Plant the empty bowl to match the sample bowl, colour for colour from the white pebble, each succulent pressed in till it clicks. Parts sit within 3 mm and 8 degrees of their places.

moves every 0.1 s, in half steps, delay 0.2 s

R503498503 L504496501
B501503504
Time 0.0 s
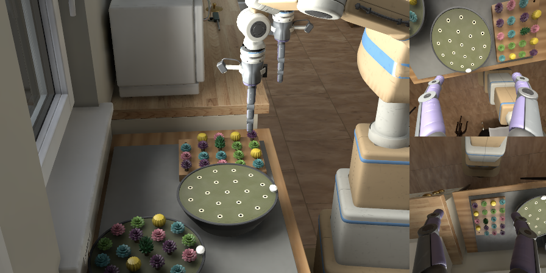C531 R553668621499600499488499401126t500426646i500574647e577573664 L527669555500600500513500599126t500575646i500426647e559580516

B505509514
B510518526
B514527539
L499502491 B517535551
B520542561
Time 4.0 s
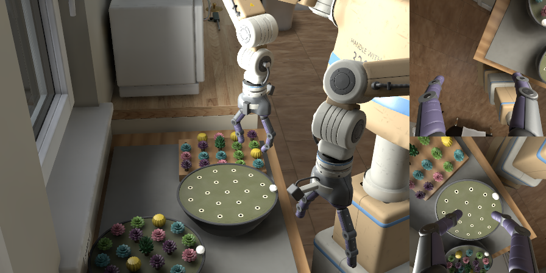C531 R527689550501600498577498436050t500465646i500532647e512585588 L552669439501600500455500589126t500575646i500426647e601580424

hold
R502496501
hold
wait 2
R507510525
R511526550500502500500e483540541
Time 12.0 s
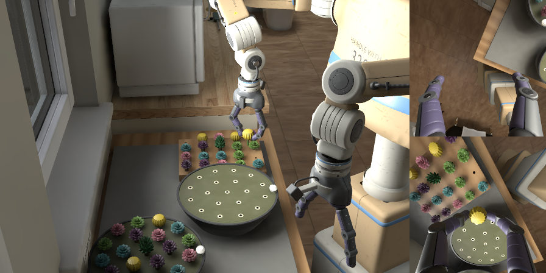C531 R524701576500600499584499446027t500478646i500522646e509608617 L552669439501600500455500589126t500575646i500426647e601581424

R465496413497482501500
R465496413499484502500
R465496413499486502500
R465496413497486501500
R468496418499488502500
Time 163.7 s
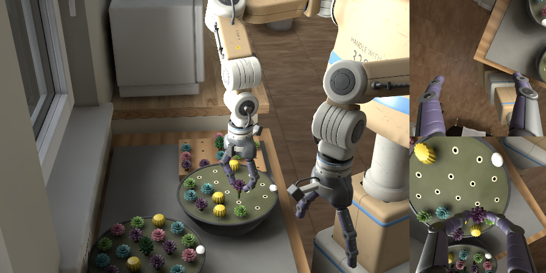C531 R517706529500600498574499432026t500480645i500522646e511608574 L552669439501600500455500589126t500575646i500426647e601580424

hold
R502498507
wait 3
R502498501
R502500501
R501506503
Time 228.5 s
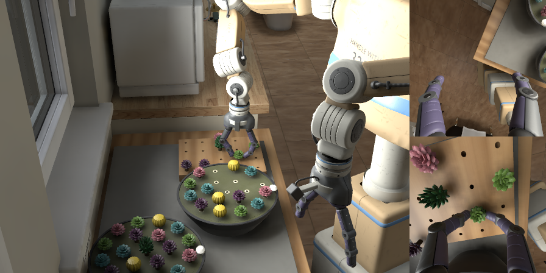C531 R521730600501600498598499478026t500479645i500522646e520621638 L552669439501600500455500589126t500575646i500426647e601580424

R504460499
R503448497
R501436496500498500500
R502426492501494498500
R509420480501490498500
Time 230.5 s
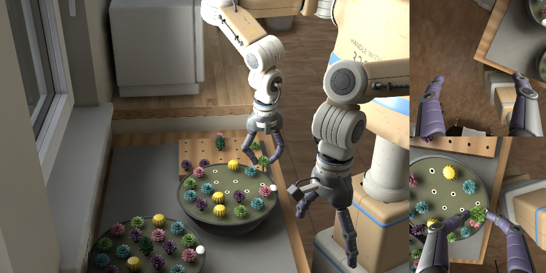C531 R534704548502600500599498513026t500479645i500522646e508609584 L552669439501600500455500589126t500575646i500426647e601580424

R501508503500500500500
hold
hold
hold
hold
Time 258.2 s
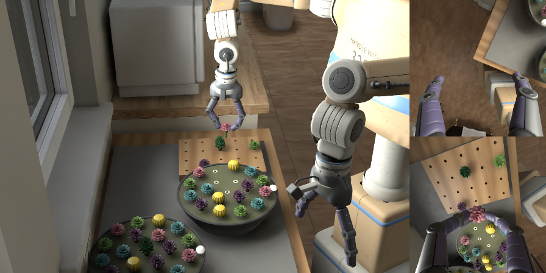C531 R511699585501600499596499472026t500478645i500521646e514607629 L552669439501600500455500589126t500575646i500426647e601580424

R514498410e475486402 Le496502505
R514498412498496499500e483482402
R514500418498496499500
R513506433498496499500
R509520459
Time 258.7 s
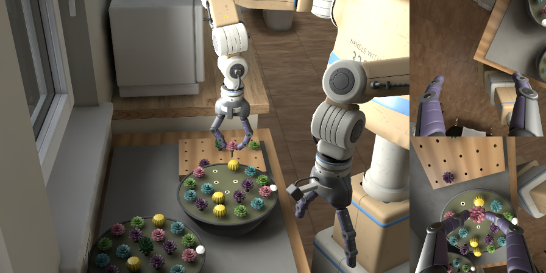C531 R515700560501600499597499477026t500478645i500521646e507605603 L552670439501600500455500589126t500575646i500426647e601581424

R506534483
R503530497
R502520501
hold
hold
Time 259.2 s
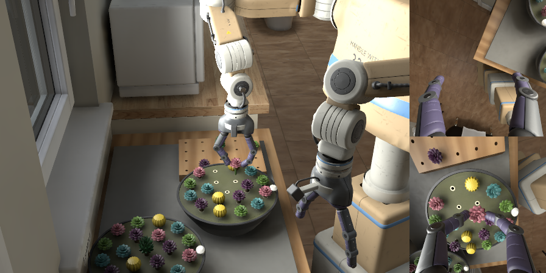C531 R516706552502600499598498478026t500478645i500521646e507611596 L552669439501600500455500589126t500575646i500426647e601580424

hold
R502498501
hold
R504500501
R504502501
R502506501
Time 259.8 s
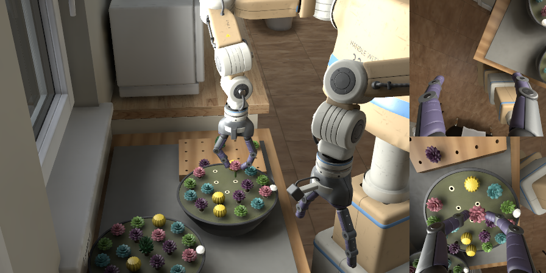C531 R516707552501600498598498478026t500478645i500521646e507611596 L552669439501600500455500589126t500575646i500426647e601580424

R502510501
R502512501
R502512501
R502512501
R504510501
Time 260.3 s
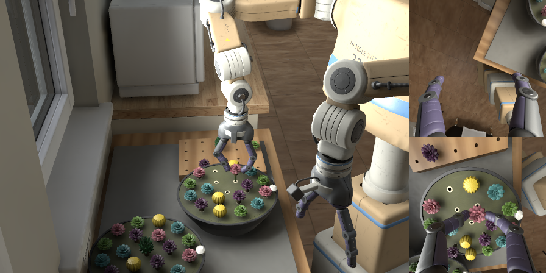C531 R516711552501600498598498478026t500478645i500521646e507613596 L552669439501600500455500589126t500575646i500426647e601580424

R501504503
hold
R502498501
hold
hold
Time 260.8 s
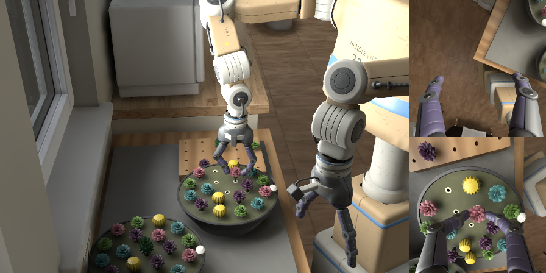C531 R516713552501600498598498478026t500478645i500521646e507615596 L552669439501600500455500589126t500575646i500426647e601580424

hold
hold
hold
R503498503
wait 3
R502502501
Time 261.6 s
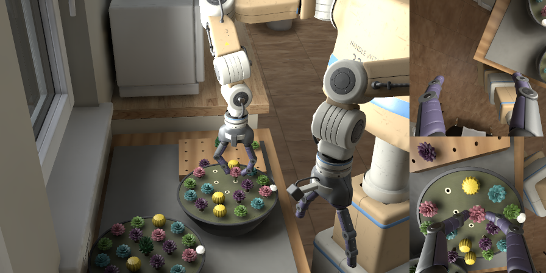C531 R516713552501600498598498478026t500478645i500521646e507615596 L552669439501600500455500589126t500575646i500426647e601580424

R503506503
R503510503
R504510501
R502508501
R502506501
R502506501
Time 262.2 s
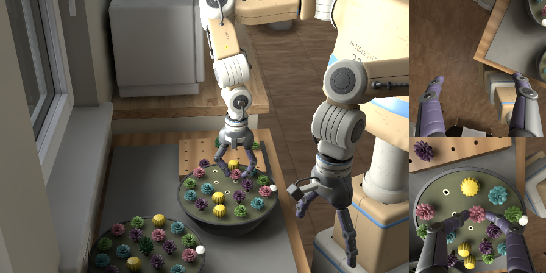C531 R516715552501600498598498478026t500478645i500520646e507617596 L552669439501600500455500589126t500575646i500426647e601580424

R502506501
hold
R503506503
hold
hold
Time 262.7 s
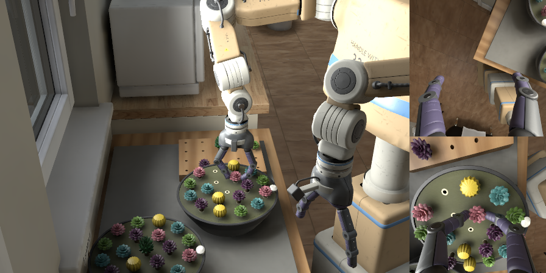C531 R516717552501600498598499478026t500478645i500521646e507617595 L552669439501600500455500589126t500575646i500426647e601581424

hold
R503502503
R503498503
R503496503
R503494503
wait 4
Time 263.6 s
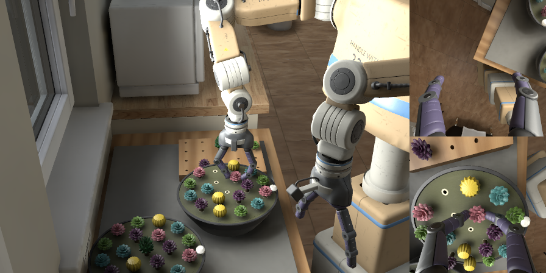C531 R516716552501600498598498478027t500477645i500521646e507617596 L552669439501600500455500589126t500575646i500426647e601580424

hold
Rt500513496i500481494
Rt500499500i500499500
Rt500498500i500502500
Rt500496500i500504500
Rt500495500i500507500
Rt500494500
Rt500497500
hold
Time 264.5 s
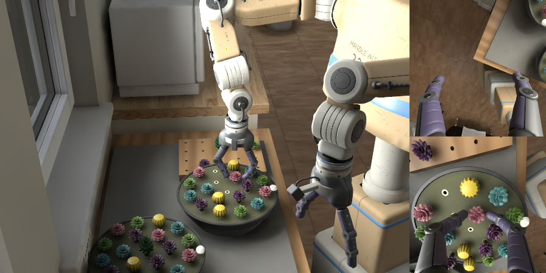C531 R516716553501600498598498478038t500472646i500526647e507617596 L552669439501600500455500589126t500575646i500426647e601580424

hold
hold
R502482501
R502466501
R501454504
R496448511502504501500
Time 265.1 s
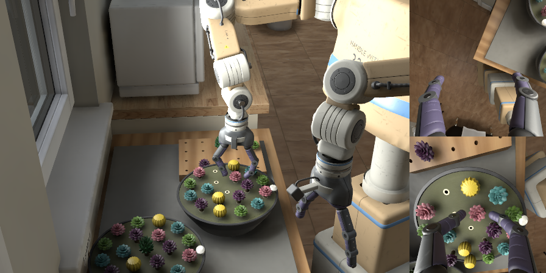C531 R516713552501600498598498478043t500469646i500529647e507615596 L552669439501600500455500589126t500575646i500426647e601580424

R481460534500510500500
R464480558500514500500
R455492574500518500500e506488571
R451496579500520500500e510490573
R452498577500522500500e516496566
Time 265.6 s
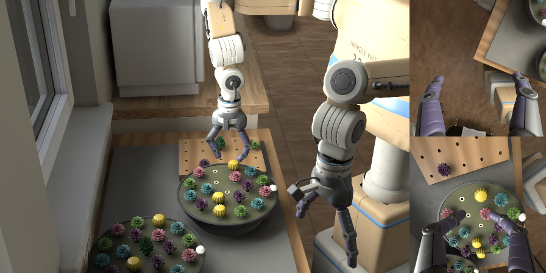C531 R509705564501600498595499468043t500469646i500529647e508609610 L552669439501600500455500589126t500575646i500426647e601580424

R453502575502524501500
R458512571502522501500
R463526564500518500500
R479546539499512502500
R492560518501508503500
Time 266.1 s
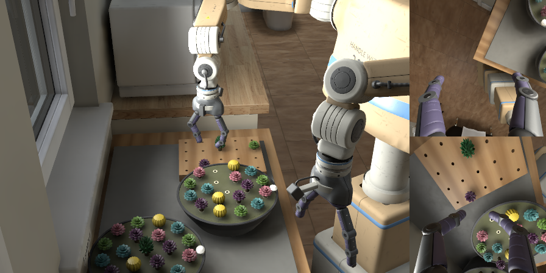C531 R496708584501600498587498450043t500469646i500529647e512610626 L552669439501600500455500589126t500575646i500426647e601581425

R499558504
R500546500499502502500
R503532499
R503520499
R503508499
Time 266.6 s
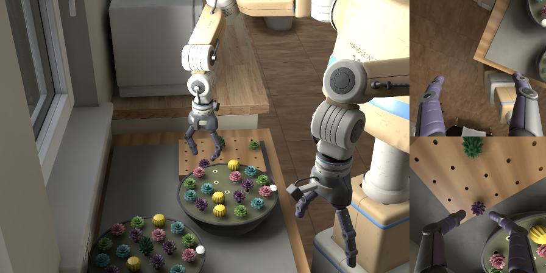C531 R495723586501600498584498446043t500469646i500529647e512618624 L552669439501600500455500589126t500575646i500426647e601581425

hold
hold
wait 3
R504502499
R503506499
R503508499
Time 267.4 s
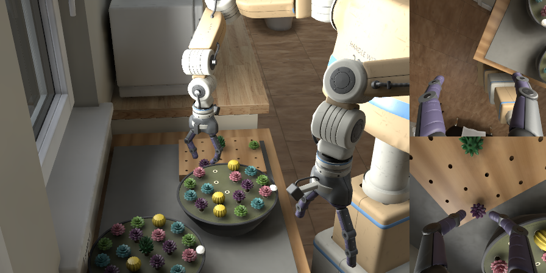C531 R495724586500600498584499446043t500469646i500529647e512620624 L552669439501600500455500589126t500575646i500426647e601581425

R503510499
R502510501
R504508501
R504502499
R503498499
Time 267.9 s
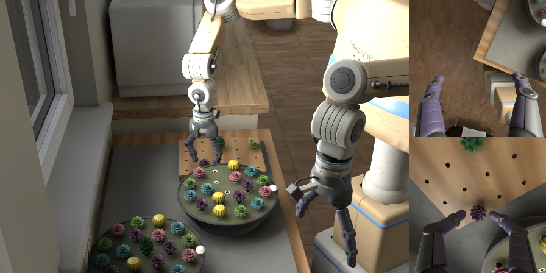C531 R495728586500600498584499446043t500469646i500529647e512622623 L552669439501600500455500589126t500575646i500426647e601581425

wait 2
Rt500504501i500495500
hold
Rt500504500i500495500
Rt500506500i500495500
Ri500495500
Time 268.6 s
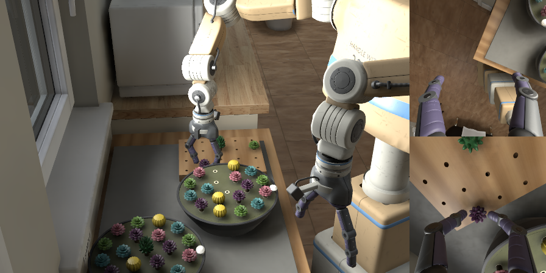C531 R495728586500600498584499446036t500473646i500525647e512622623 L552669439501600500455500589126t500575646i500426647e601581425

Rt500505500i500495500
Rt500508497i500486495
Rt500518492i500473488
Rt500525488i500463480
Ri500464482
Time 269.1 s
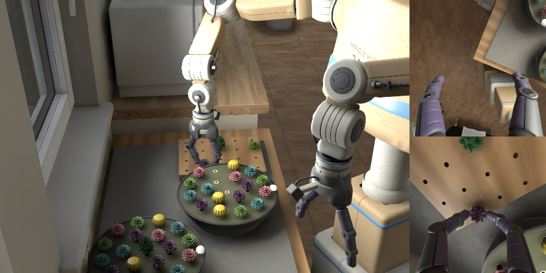C531 R495728586500600498584499446028t500477646i500522647e512622623 L552669439501600500455500589126t500575646i500426647e601581425

Rt500525489
Ri500464482
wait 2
R503490499e499490491
R503480499
R502474501
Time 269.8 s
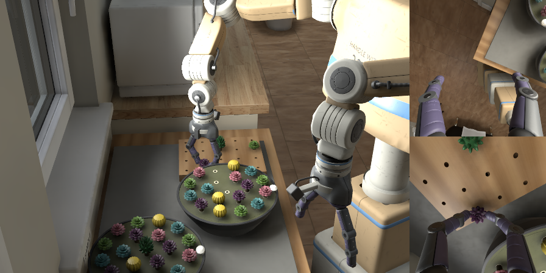C531 R495728586500600498584499446026t500478645i500521646e512621622 L552669439501600500455500589126t500575646i500426647e601580424

R504468501
R503456499
R503450499
R503444497501508498500
R504440493501516498500
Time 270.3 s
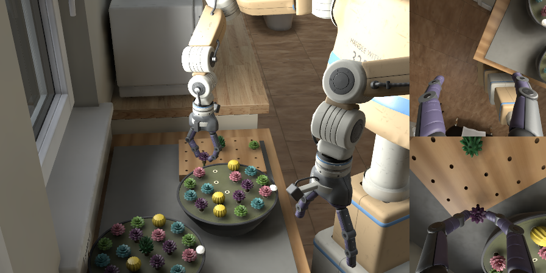C531 R494719586500600497584499446026t500478645i500521646e512615625 L552669439501600500455500589126t500575646i500426647e601580424

R507434485502522501500
R508434475502526501500
R513442460500530500500
R517456449500534500500
R520472439501534498500e482486446
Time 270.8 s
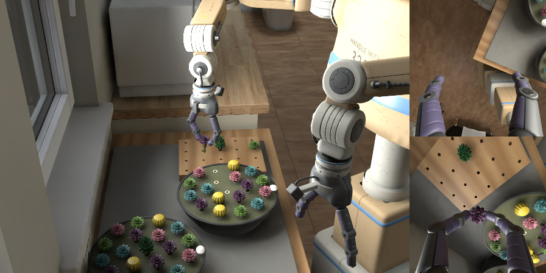C531 R496703582499600498573499432026t500478645i500521646e512608625 L552669439501600500455500589126t500575646i500426647e601580424

R520484433501534498500e480492437
R518492430500534500500e484500434
R520498433500532500500e486496432
R520498437500528500500e490490434
R518500445498522499500e495496444
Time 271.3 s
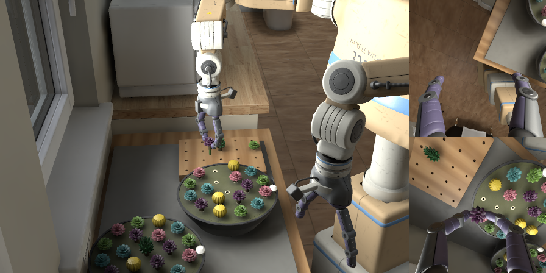C531 R501698564499600498547499412026t500478645i500521646e508606609 L552669439501600500455500589126t500575646i500426647e601580424

R513510460498516499500
R509522473500512500500
R504528487499508502500
R503524499
R503518503
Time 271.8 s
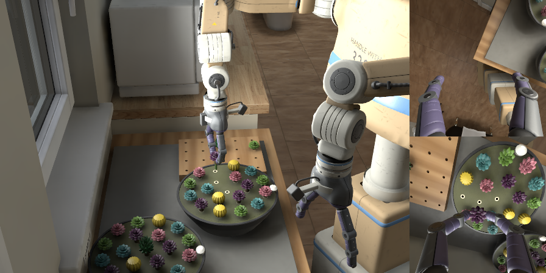C531 R504702552499600498531499405026t500478645i500521646e507609598 L552669439501600500455500589126t500575646i500426647e601580424

R502512501
R503504499
hold
hold
hold
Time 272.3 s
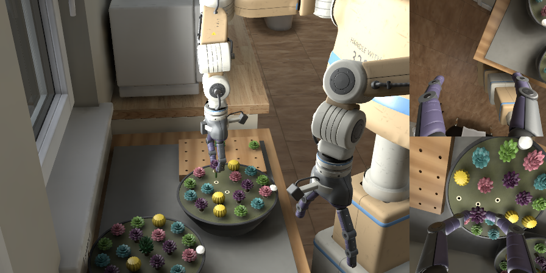C531 R504706552498600498530499405026t500478645i500521646e507611598 L552669439501600500455500589126t500575646i500426647e601580424

R504500501
R504502501
R502506501
R502508501
R504510501
R502510501
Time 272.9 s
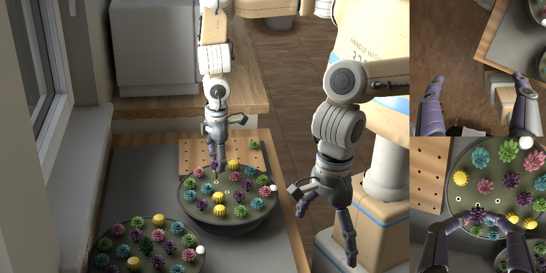C531 R504708552498600498531499405026t500478645i500521646e507612598 L552669439501600500455500589126t500575646i500426647e601580424

R502508501
R502508501
hold
hold
hold
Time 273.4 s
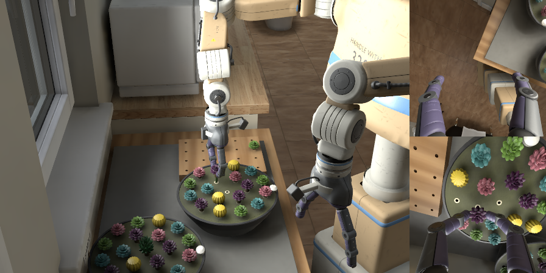C531 R504711552498600498531499405026t500478645i500521646e507614597 L552669439501600500455500589126t500575646i500426647e601580424

R501502503
R501508503
R504510501
R504508501
R502508501
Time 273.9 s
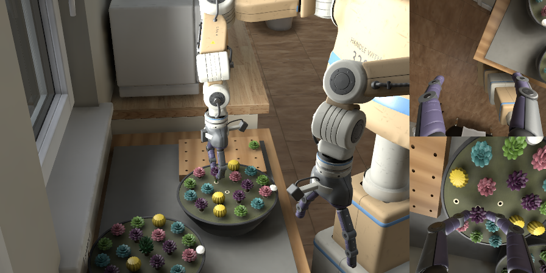C531 R504713552498600498531499405026t500478645i500521646e507615597 L552669439501600500455500589126t500575646i500426647e601580424

R502508501
R502508501
R502506501
hold
R503504503
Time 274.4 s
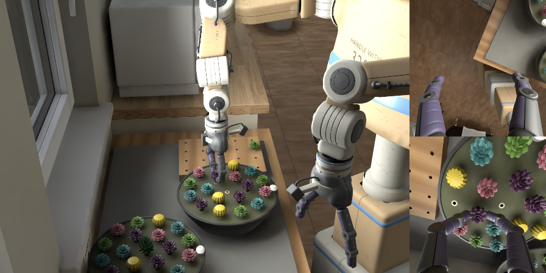C531 R504715552498600498531498405026t500478645i500521646e507617596 L552669439501600500455500589126t500575646i500426647e601580424

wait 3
R503500503
R503496503
R503494503
R504492501
hold
hold
